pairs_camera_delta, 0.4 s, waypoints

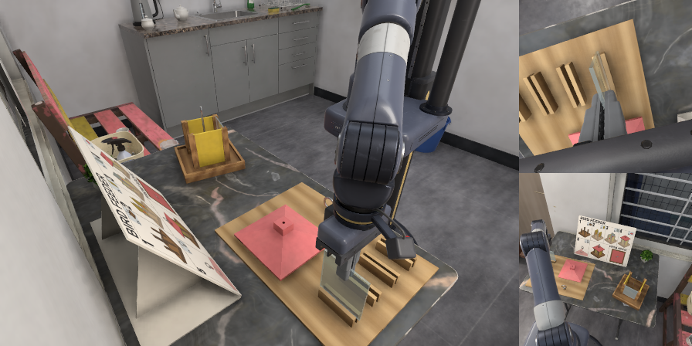R 142 159 506, 3 82 57, -78 37 -50, 3. Base. Camera 545, -4 -82 -57

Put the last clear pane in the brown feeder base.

position x=-19 y=-79 z=-26 grip=-3
